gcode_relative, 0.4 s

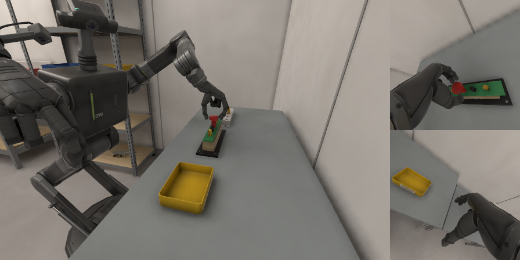R 424 -401 207, 0 0 -100, 100 0 0, 96, tips 15 -12 123, 23 106 124, 6 106 125, -10 40 66, -21 39 60. L 549 103 115, 0 0 -100, -88 -48 0, 42, tips 15 -18 124, 23 -75 125, 6 -74 125, -10 -40 66, -21 -39 59. Base. Camera 725 -554 351, -33 85 -40, 93 36 0

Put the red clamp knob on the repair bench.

T2 G91 G1 X0.4 Y0.3 Z-0.9 A-0.2 B0.0 C-42.7 S41.3
